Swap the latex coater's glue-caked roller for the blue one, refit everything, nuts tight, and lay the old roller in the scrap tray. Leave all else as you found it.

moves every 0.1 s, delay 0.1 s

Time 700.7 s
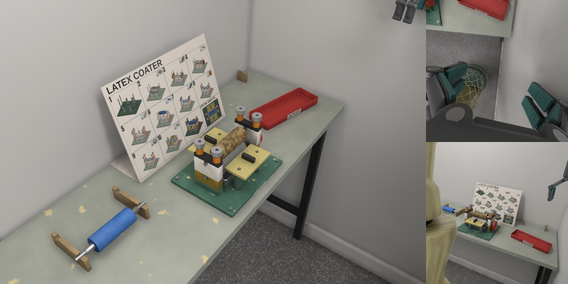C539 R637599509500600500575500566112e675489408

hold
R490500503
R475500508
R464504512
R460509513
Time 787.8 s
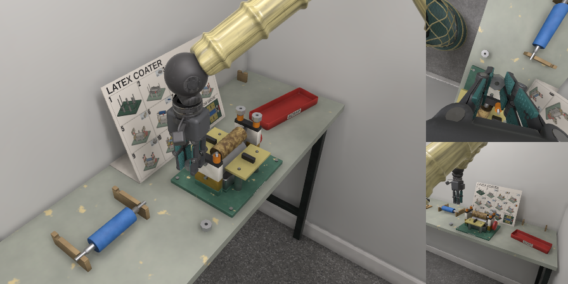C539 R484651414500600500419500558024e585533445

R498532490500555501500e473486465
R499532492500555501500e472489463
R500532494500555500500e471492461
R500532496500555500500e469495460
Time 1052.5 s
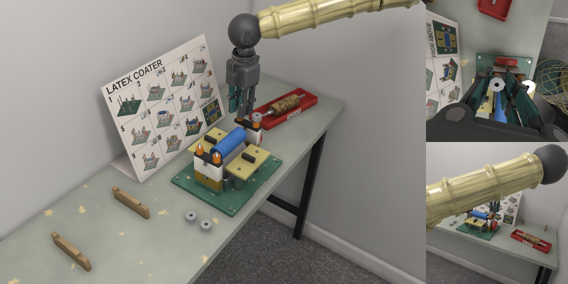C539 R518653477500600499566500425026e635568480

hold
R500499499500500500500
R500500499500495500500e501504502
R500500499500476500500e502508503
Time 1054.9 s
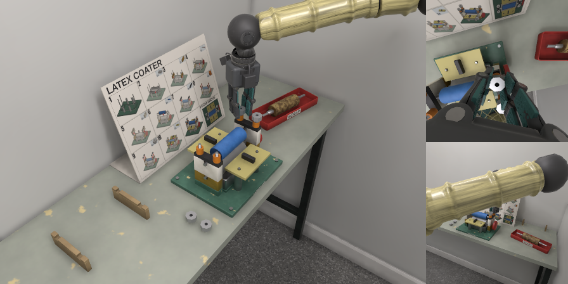C539 R517654477500600500593500538025e636574483

R499498499500530500500
Re499500500
R499498498500505500500
hold
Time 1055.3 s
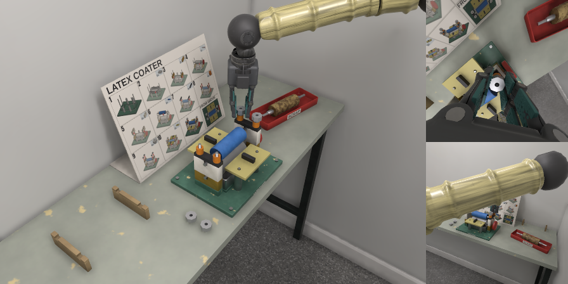C539 R517654477500600500600500496025e635572482

hold
R500498499500504500514
R500498499500503500510
hold
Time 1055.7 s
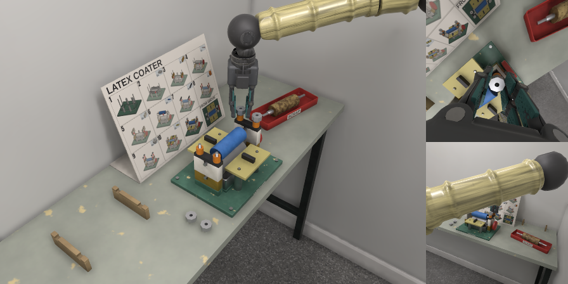C539 R517653477500600500600500494036e635573482

hold
R500496499
R499481499500499500500
R497467495501496500500
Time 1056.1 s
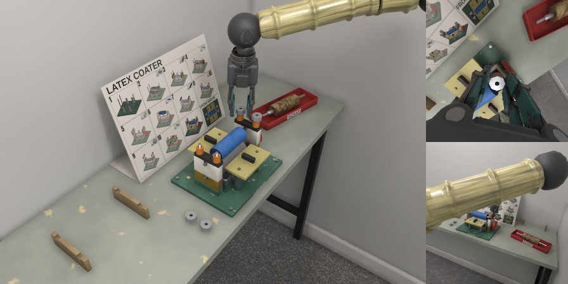C539 R517653477500600499600500493035e635572482

R492468482501491500500e494487495
R485478468500487500500e484488495
R478490458500485499500e474486493
R475498452500484499500e468484491
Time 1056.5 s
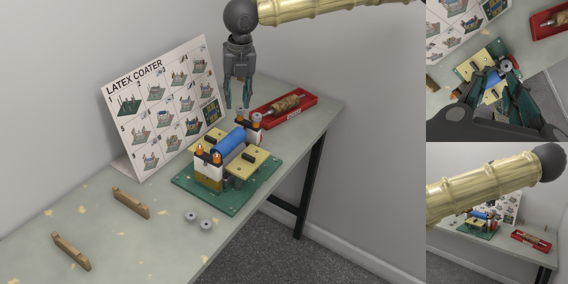C539 R514641470500600500600500505035e633567480

R475502449500484500500e466486490
R475503448499484501500e465488489
R475506449499485500500e463490488
R474510450499485500500e461491487
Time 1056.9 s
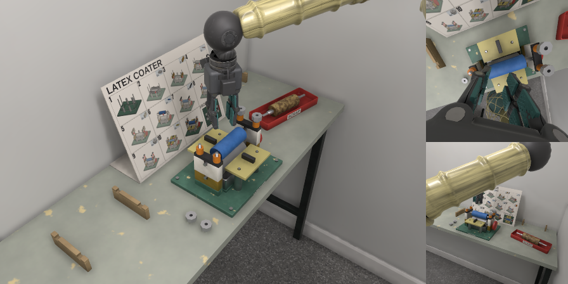C539 R502641446500600500595500532035e618560476

R474515450500484500500e459494487
R475519451500484501500e459498487
R477525454499484501500e460503487
R479531458499484501500e461507487
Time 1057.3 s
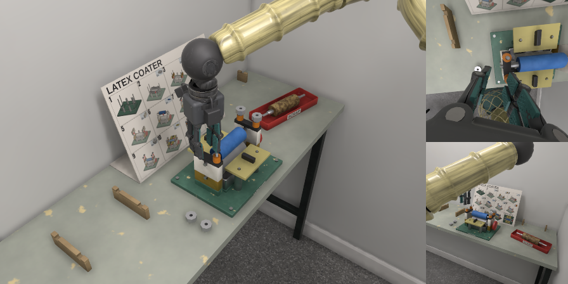C539 R491648425501600501585499553035e600557470

R482539465499484501500e463513490
R486545472499485501500e466518492
R490550481499485500500e472522496
R494551489500485500500e477524498
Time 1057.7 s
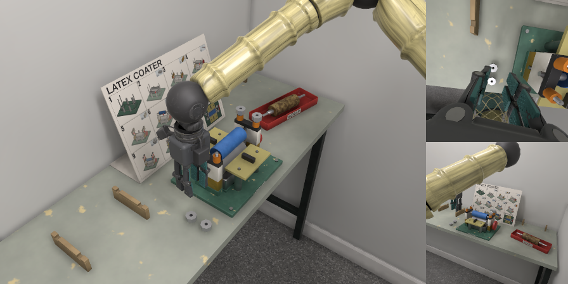C539 R484666411501600500570499571035e583562464

R497542495500490501500e485521501
R500530498500495501500
R501514500
hold
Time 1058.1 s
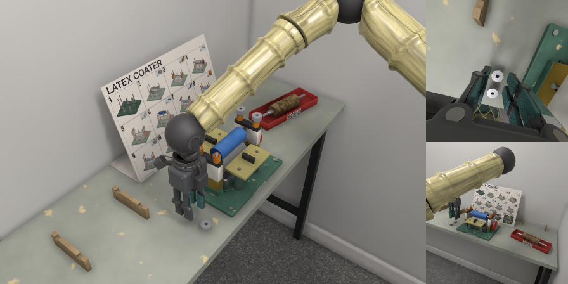C539 R483682408501600500560499580035e575570464

R500500500
hold
hold
hold
R501500501
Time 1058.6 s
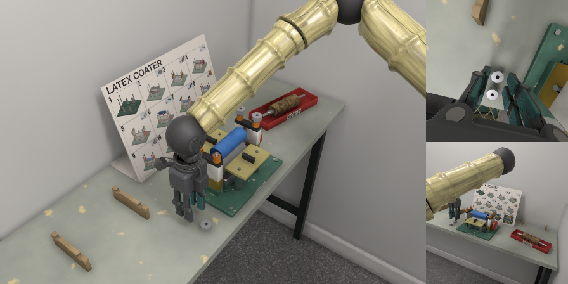C539 R483682409500600500560500580035e575571464

hold
hold
hold
R499509499500500500503
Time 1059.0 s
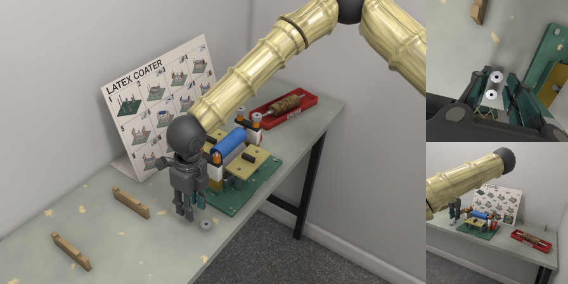C539 R483682409500600500561500580035e575571464

R500518499
R500520500
R500515500e497509502
hold
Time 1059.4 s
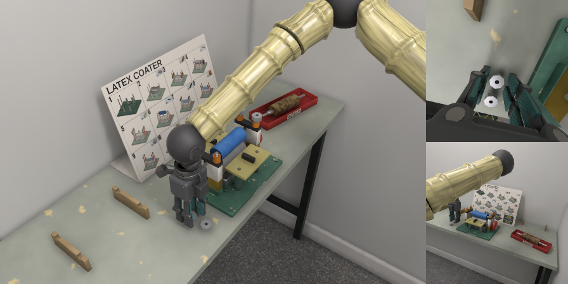C539 R483689409500600500561500580038e573573464

R500502500
hold
R500500499
R500499499500500500462
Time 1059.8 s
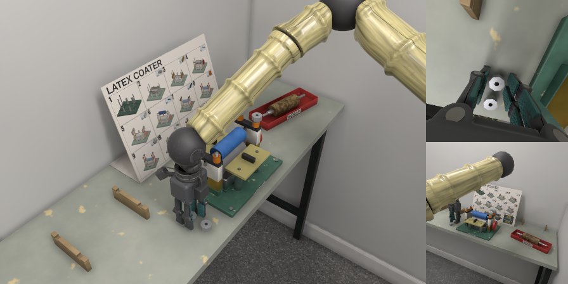C539 R483691409500600500561500580038e573575464

hold
hold
hold
R500497500
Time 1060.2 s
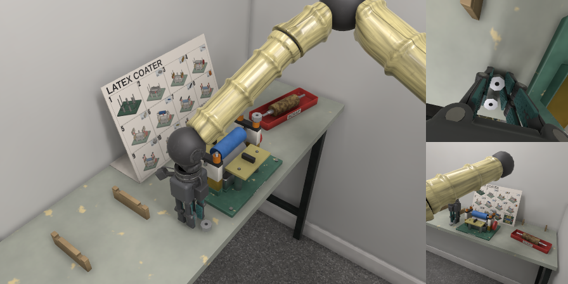C539 R483690409500600500561500580024e573575464

R500484500500495500500
R500469500500488500500e513493505
R501464500500473500500e516500509
R501467500500458500500e514501508
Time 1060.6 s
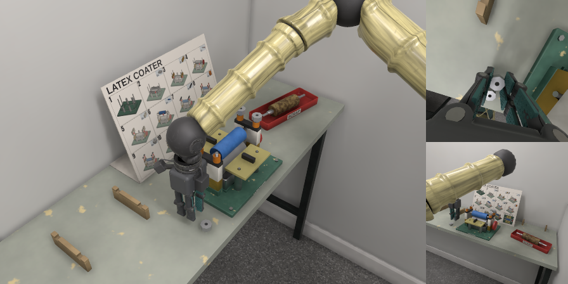C539 R483682409500600500549500587024e575573465

R499468502500451499500e511499506
R500468503500450499500e510498505
R501469505500450499500e512498506
R502470506500451500500e512499506
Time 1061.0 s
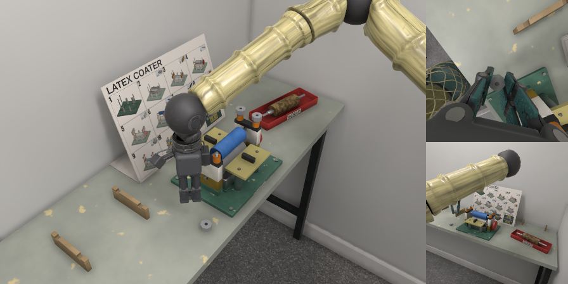C539 R483668410500600500479500598024e581572468

R501471508500452500500e513499506
R501472510500452500500e512501506
R502473512500452499500e512501506
R503475516500452499500e513503507
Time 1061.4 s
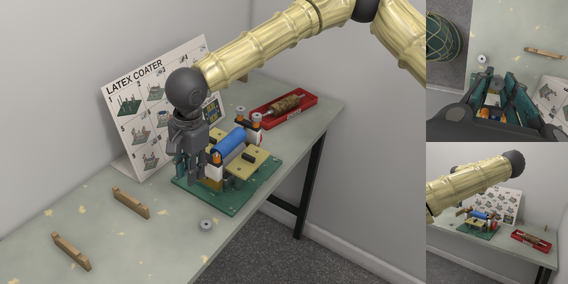C539 R484655414500600500419500559024e587572471

R504479519500453500500e514504507
R504482521500454500500e514504507
R504485523501454500500e514506508
R504488525501454500500e514507508
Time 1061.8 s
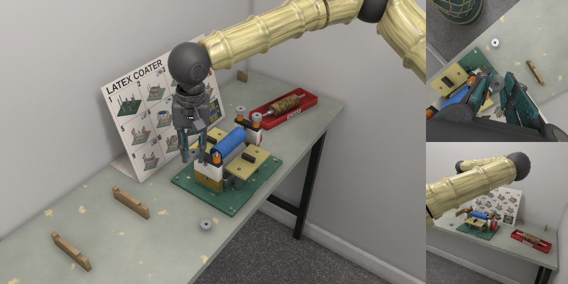C539 R486646423500600499400500493024e593574474

R505493526500454500500e514509508
R505497526500453499500e513511508
R505500524500453499500e510512507
R503504517500452500500e508511506
